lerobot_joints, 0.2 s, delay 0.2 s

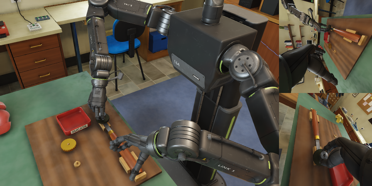R joints 110 45 -132 121 63 -28 38, 451 -101 62, -2 -2 -100, 61 79 -3, 20, tips 12 24 104, 20 57 106, 5 56 105, -8 34 48, -18 34 43. L joints 38 62 -28 116 90 -60 -71, 515 219 178, 64 -6 -76, 9 100 0, 81, tips 13 10 103, 18 -89 104, 3 -90 105, -11 -90 102, -24 -88 86. Torso joints 745. Base. Camera 684 565 723, -41 -67 -62, -86 51 1
{"right_j1.pos": 109.7, "right_j2.pos": 45.0, "right_j3.pos": -131.5, "right_j4.pos": 121.4, "right_j5.pos": 63.4, "right_j6.pos": -27.9, "right_j7.pos": 38.1, "right_grip.pos": 25, "right_thumb_x.pos": 12.2, "right_thumb_y.pos": 24.3, "right_thumb_z.pos": 104.0, "right_index_x.pos": 20.1, "right_index_y.pos": 57.1, "right_index_z.pos": 106.0, "right_middle_x.pos": 5.1, "right_middle_y.pos": 56.5, "right_middle_z.pos": 104.8, "right_ring_x.pos": -8.0, "right_ring_y.pos": 34.0, "right_ring_z.pos": 48.2, "right_little_x.pos": -18.2, "right_little_y.pos": 34.3, "right_little_z.pos": 43.5, "left_j1.pos": 38.3, "left_j2.pos": 62.2, "left_j3.pos": -28.1, "left_j4.pos": 116.3, "left_j5.pos": 89.7, "left_j6.pos": -60.5, "left_j7.pos": -71.3, "left_grip.pos": 100, "left_thumb_x.pos": 12.7, "left_thumb_y.pos": 10.4, "left_thumb_z.pos": 103.3, "left_index_x.pos": 17.7, "left_index_y.pos": -89.1, "left_index_z.pos": 104.2, "left_middle_x.pos": 3.3, "left_middle_y.pos": -89.5, "left_middle_z.pos": 105.2, "left_ring_x.pos": -10.5, "left_ring_y.pos": -90.1, "left_ring_z.pos": 102.1, "left_little_x.pos": -23.6, "left_little_y.pos": -87.9, "left_little_z.pos": 85.7, "t1.pos": 745.4, "forward.pos": 0.0, "left.pos": 0.0, "turn_left.pos": 0.0}

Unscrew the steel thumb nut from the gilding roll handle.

{"right_j1.pos": 94.4, "right_j2.pos": 46.3, "right_j3.pos": -112.7, "right_j4.pos": 104.6, "right_j5.pos": 118.4, "right_j6.pos": -43.2, "right_j7.pos": -52.8, "right_grip.pos": 6, "right_thumb_x.pos": 13.9, "right_thumb_y.pos": 35.6, "right_thumb_z.pos": 101.0, "right_index_x.pos": 18.9, "right_index_y.pos": 47.7, "right_index_z.pos": 103.8, "right_middle_x.pos": 5.2, "right_middle_y.pos": 51.6, "right_middle_z.pos": 102.7, "right_ring_x.pos": -8.0, "right_ring_y.pos": 35.0, "right_ring_z.pos": 47.2, "right_little_x.pos": -18.1, "right_little_y.pos": 35.3, "right_little_z.pos": 42.5, "left_j1.pos": 38.0, "left_j2.pos": 62.0, "left_j3.pos": -28.3, "left_j4.pos": 116.1, "left_j5.pos": 89.5, "left_j6.pos": -60.2, "left_j7.pos": -71.6, "left_grip.pos": 100, "left_thumb_x.pos": 12.6, "left_thumb_y.pos": 10.3, "left_thumb_z.pos": 103.3, "left_index_x.pos": 17.8, "left_index_y.pos": -89.0, "left_index_z.pos": 104.3, "left_middle_x.pos": 3.3, "left_middle_y.pos": -89.5, "left_middle_z.pos": 105.3, "left_ring_x.pos": -10.6, "left_ring_y.pos": -90.1, "left_ring_z.pos": 102.1, "left_little_x.pos": -23.6, "left_little_y.pos": -87.9, "left_little_z.pos": 85.7, "t1.pos": 748.5, "forward.pos": 0.0, "left.pos": -0.1, "turn_left.pos": 0.0}
